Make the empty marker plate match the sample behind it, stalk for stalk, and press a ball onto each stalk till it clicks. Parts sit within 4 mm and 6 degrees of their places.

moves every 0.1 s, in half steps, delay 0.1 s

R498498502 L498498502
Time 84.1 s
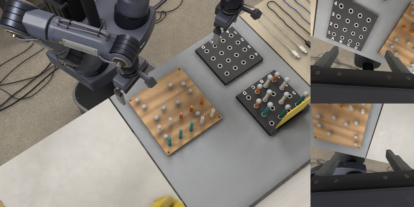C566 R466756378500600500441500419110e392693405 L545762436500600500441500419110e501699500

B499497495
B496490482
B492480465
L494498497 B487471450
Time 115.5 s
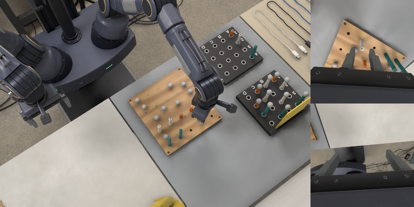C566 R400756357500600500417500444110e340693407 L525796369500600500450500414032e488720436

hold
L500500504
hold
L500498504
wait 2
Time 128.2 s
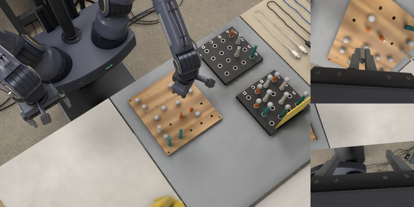C566 R400756357500600500417500444110e340693407 L512794396500600500450500414011e483702462

L553506591
L553506591
L553508593
L553508593
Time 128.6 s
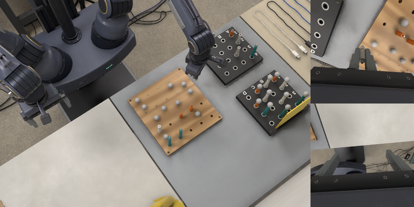C566 R400756357500600500417500444110e340693407 L524796415500600500450500414011e484700473

L555506593
L555506593
L553508589
L555508591
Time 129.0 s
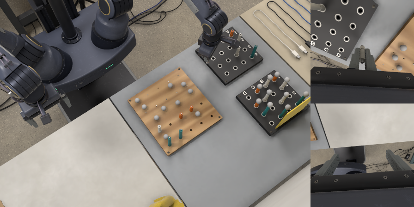C566 R400756357500600500417500444110e340693407 L538798437500600500450500414011e485700480

L553508593
L553508591
L550512586
L536518563
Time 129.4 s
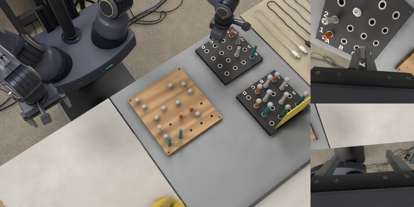C566 R400756357500600500417500444110e340693406 L550801456500600500450499414011e488702484

L522520540
L510512519
L501502508
hold
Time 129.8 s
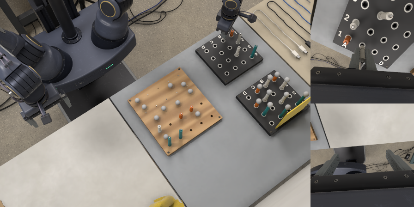C566 R400756357500600500417500444110e340693406 L553804462500600500450500414011e490703485

hold
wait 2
L498498498
hold
L498498498
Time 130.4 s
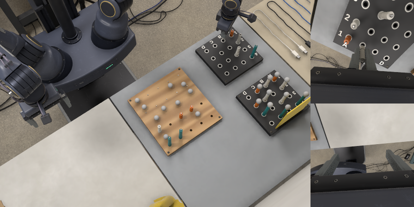C566 R400756357500600500417500444110e340693407 L553804462500600500450500414011e490703484

hold
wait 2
L498504502
L498508502
L496512502
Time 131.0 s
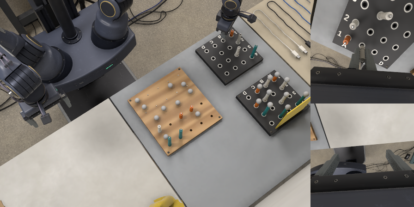C566 R400756357500600500417500444110e340693407 L553805462500600500450500414011e491704484

L496512500
L498514500
L498516500
L498510500
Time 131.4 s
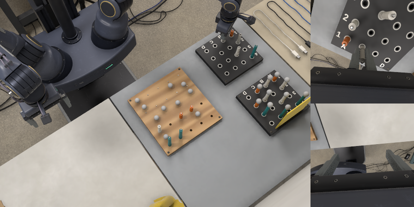C566 R400756357500600500417500444110e340693407 L553808462500600500450500414011e492705484

L498502500
hold
hold
L498500500500500500521
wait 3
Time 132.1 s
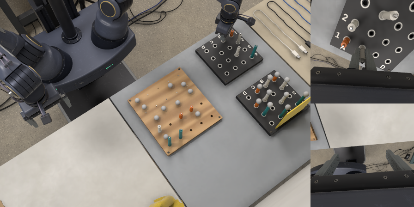C566 R400756357500600500417500444110e340693406 L553808462500600500450500414015e492705483

hold
hold
L498488502
L498470502
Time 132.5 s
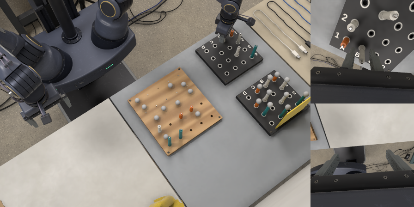C566 R400756357500600500417500444110e340693406 L553809461500600500450500414032e492705484

L498442498
L495418492
L487416473
L473434442500498500500
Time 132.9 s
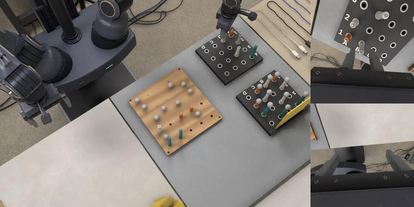C566 R400756357500600500417500444110e340693406 L552795460500600500450500413032e486701486

L462458419500496500500
L457478410500496500500
L457490406500496502500
L457494404500494500500
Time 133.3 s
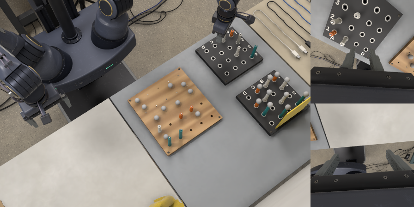C566 R400756357500600500417500444110e340693406 L543787440500600500452500412032e484699482

L455494402498494500500
L455494406498496500500
L457496404500496500500
L457494402500496500500
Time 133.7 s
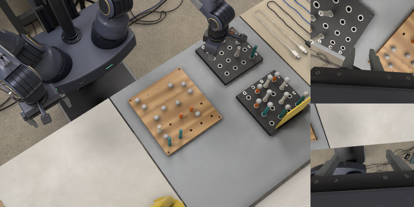C566 R400756357500600500417500444110e340693407 L534786422500600500455500410032e484700474

L457494404500496500500
L455494404498496500500
L457496406498496500500
L455496404498496500500
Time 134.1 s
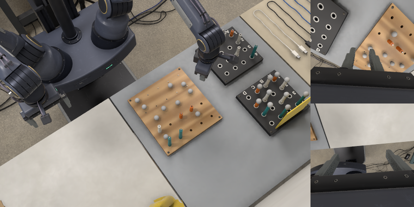C566 R400756357500600500417500444110e340693407 L524785398500600500459500409032e485703462

L455496402500496500500
L457494406500496500500
L459494405498496500500e496532432
L457496404498494500500e493538428
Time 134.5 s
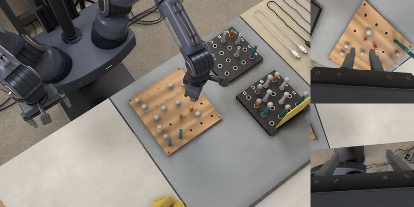C566 R400756357500600500417500444110e340693407 L516784380499600500461500408032e483709447

L457500406e489542425
L457508408500496498500
L465518425
L478528454498498500500
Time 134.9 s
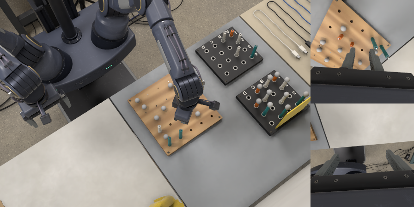C566 R400756357500600500417500444110e340693407 L505786358500600501464501407032e480718431

L490524479498498500500
L495512494
hold
hold
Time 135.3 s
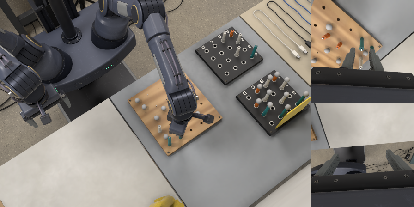C566 R400756357500600500417500444110e340693407 L504790355500600500465500406032e479721428

hold
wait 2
L502498504
hold
hold
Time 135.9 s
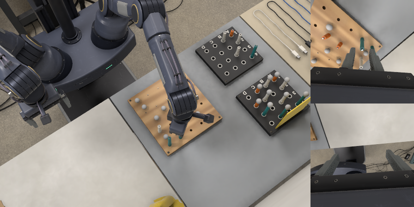C566 R400756357500600500417500444110e340693407 L504790355500600500465500406032e479720429

hold
L498530502
L498560502
L498574504
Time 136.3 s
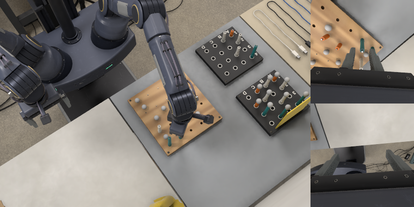C566 R400756357500600500417500444110e340693407 L504796355500600500465500406032e480722428

L500568504
L500552502
L500534502
L498516502
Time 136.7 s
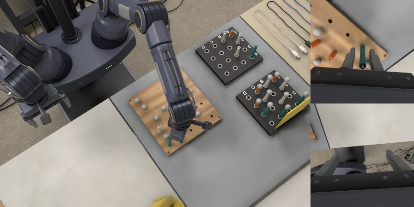C566 R400756357500600500417500444110e340693407 L504808355500600500465500406032e481725426

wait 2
L500498502500500500468
hold
L500498502
hold
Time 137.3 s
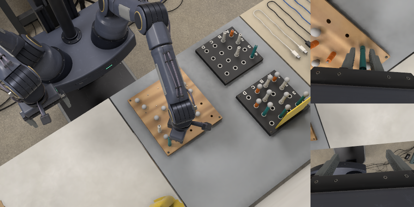C566 R400756357500600500417500444110e340693407 L504809355500600500465500406030e481725426

hold
hold
L500496502
L500480502
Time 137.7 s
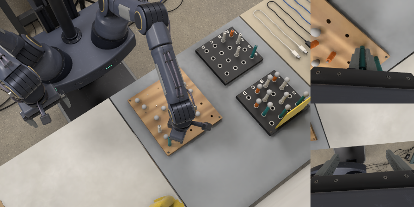C566 R400756357500600500417500444110e340693407 L504809355500600500465500406011e481725426

L500458502
L505434508
L512422519
L532440545500504500500
